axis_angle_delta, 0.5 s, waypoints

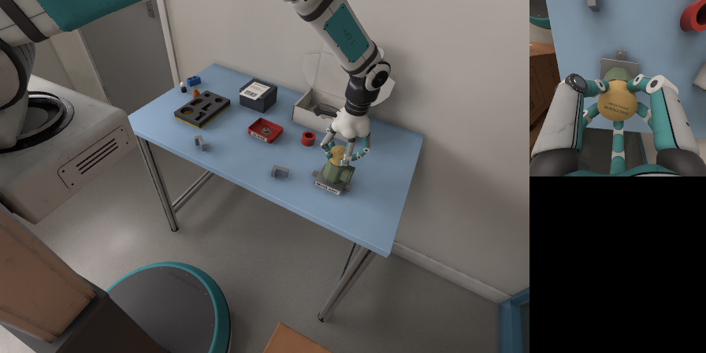R 562 -432 125, 0 0 -100, 64 -77 0, 54, tips 0 -34 147, 33 -10 146, 21 28 146, -20 29 146, -34 -10 146. Base. Camera -86 -473 667, 62 27 -74, 44 -89 5

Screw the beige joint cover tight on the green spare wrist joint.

position: 0.0 0.0 0.0; rotation: 0.00 -0.01 -1.00 57.5; gripper: 3.9; thumb: 0.0 1.3 -0.5; index: -1.8 0.6 -0.8; middle: -1.2 -1.3 -0.7; ring: 1.0 -1.8 -0.8; little: 1.9 0.6 -0.8
base: 0.0 0.1 0.0
